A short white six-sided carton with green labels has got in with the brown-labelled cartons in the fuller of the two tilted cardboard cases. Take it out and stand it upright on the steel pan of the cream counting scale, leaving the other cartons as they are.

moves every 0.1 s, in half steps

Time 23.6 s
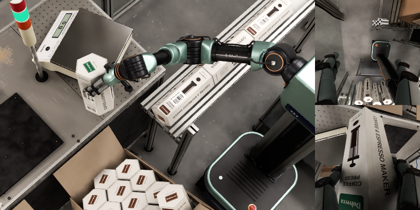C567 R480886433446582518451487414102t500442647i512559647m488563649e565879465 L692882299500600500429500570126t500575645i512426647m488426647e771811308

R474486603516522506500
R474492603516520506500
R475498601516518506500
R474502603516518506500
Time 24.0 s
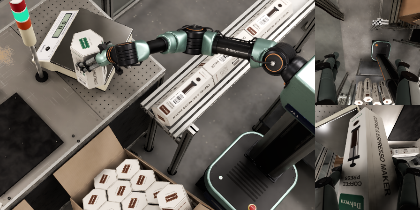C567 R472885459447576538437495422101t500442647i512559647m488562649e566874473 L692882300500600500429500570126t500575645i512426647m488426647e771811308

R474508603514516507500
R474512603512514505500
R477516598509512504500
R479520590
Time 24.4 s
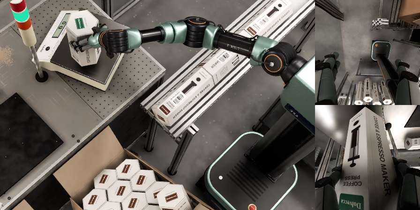C567 R466889482450571549430499429101t500442647i512559647m488562649e567870478 L692882300500600500429500570126t500575645i512426647m488426647e771811308

R483524574503502503500
R489526558
R492528545
R496526528
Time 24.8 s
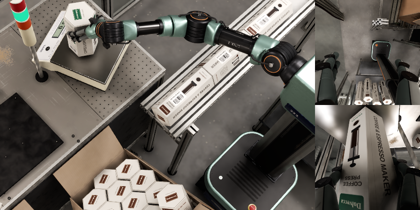C567 R462896494449571549430499429101t500442647i512559647m488562649e569868482 L692882300500600500429500570126t500575645i512426647m488426647e771811308

R499522515t500523501i500477502m500495502
R502516508
R505512503
R504506501
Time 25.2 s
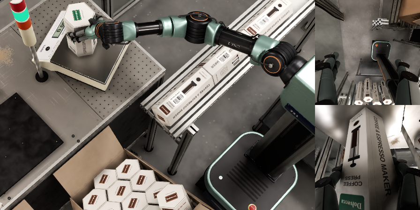C567 R462900496449570550430499429102t500443647i512560647m488565649e569869483 L692882299500600500429500570126t500575645i512426647m488426647e771811308

R504506501
hold
hold
Rt500516501i500482501m500494501
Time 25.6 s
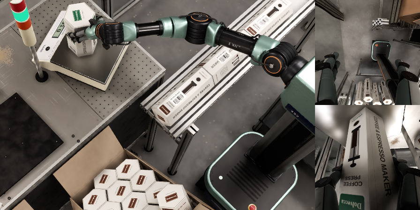C567 R462900495449570550430499429102t500443647i512560647m488565649e569869482 L693882299500600500429500570126t500575645i512426647m488426647e771811308

Rt500506501i500494501m500498501
R503502503t500499500i500501500m500501500
Rt500498500i500502500m500503500
R503500503t500497500i500503500
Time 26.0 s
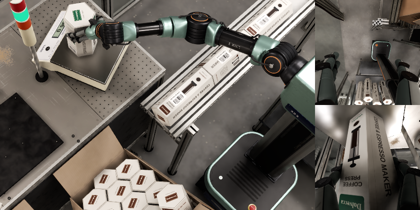C567 R462901496449570550430499429108t500440647i512562647m488569648e569869483 L693882299500600500429500570126t500575645i512426647m488426647e771811308

R504498501t500497500i500504500m500500501
R513494493497500497500t500485499i500508501m500502500
R524492480495502495500t500487499i500508500m500503499
R537488466492506494500i500507500m500504499
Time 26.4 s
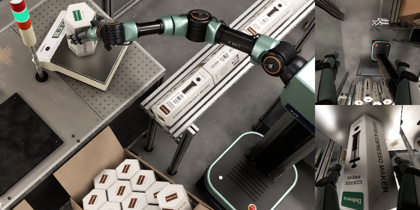C567 R464900493451572549429499429125t500428646i512570647m488571648e570868484 L692882300500600500429500570126t500575645i512426647m488426647e771811308

R544484454489508490500t500497499
R550482443486510487500
R550482436486512487500i500501500
R543486438487510489500t500499500
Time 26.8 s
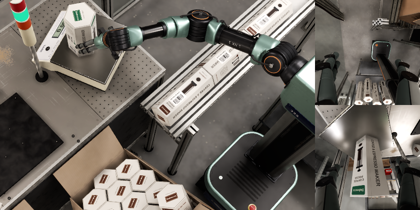C567 R475897479462581545424499435126t500426646i512574647m488574647e570868484 L693882299500600500429500570126t500575645i512426647m488426647e771811308

R534488444487510491500
R527488458490508492500
R520490471492506494500
R513494485497504497500
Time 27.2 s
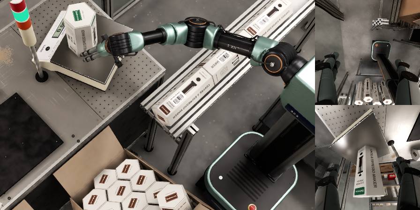C567 R480895471468585541421499439126t500425646i512574647m488574647e568871479 L693882299500600500429500570126t500575645i512426647m488426647e771811308

hold
hold
hold
hold
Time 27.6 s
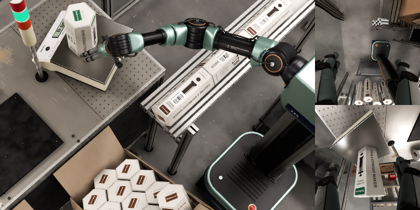C567 R480895471469586541420500440126t500425646i512574647m488574647e567871478 L693882299500600500429500570126t500575645i512426647m488426647e771811308

hold
hold
hold
hold
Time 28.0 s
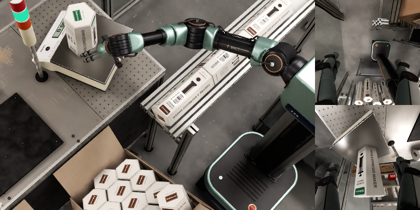C567 R480895471469586541420500440126t500425646i512574647m488574647e567871478 L693882299500600500429500570126t500575645i512426647m488426647e771811308

hold
R502498501
done
